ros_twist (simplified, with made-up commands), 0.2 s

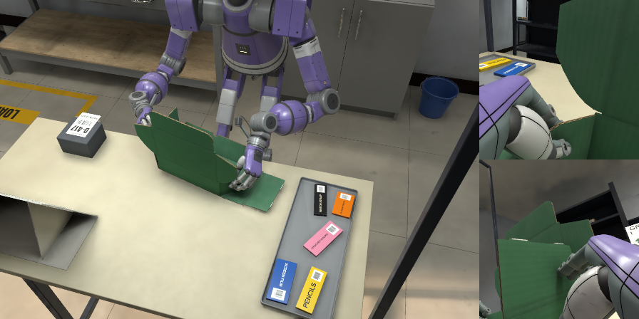R 477 -153 897, 39 87 -30, 73 -10 67, 79, tips 15 3 126, 21 96 127, 4 99 125, -13 102 121. L 595 121 848, 45 -51 -73, -83 -53 -15, 0, tips 16 -40 124, 21 -53 126, 5 -50 124, -13 -47 121. Base. Camera 1414 398 1916, -64 -20 -74, -28 96 -2

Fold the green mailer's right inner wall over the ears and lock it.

right_twist: {linear: {x: 0.012, y: 0.044, z: 0.005}, angular: {x: -0.53, y: 0.02, z: 0.09}}
right_gripper: {position: 0.095}
right_thumb: {thumb_x: 0.000, thumb_y: 0.000, thumb_z: 0.000}
right_index: {index_x: 0.002, index_y: 0.022, index_z: -0.005}
right_middle: {middle_x: 0.000, middle_y: 0.000, middle_z: 0.000}
right_ring: {ring_x: 0.000, ring_y: -0.006, ring_z: 0.000}
left_twist: {linear: {x: 0.000, y: 0.000, z: 0.000}, angular: {x: 0.00, y: 0.00, z: 0.00}}
left_gripper: {position: 0.000}
left_thumb: {thumb_x: -0.005, thumb_y: 0.000, thumb_z: 0.000}
left_index: {index_x: 0.000, index_y: 0.000, index_z: 0.000}
left_middle: {middle_x: -0.001, middle_y: -0.005, middle_z: 0.005}
left_ring: {ring_x: 0.000, ring_y: 0.000, ring_z: 0.000}
cmd_vel: {linear: {x: 0.000, y: 0.000}, angular: {z: 0.00}}
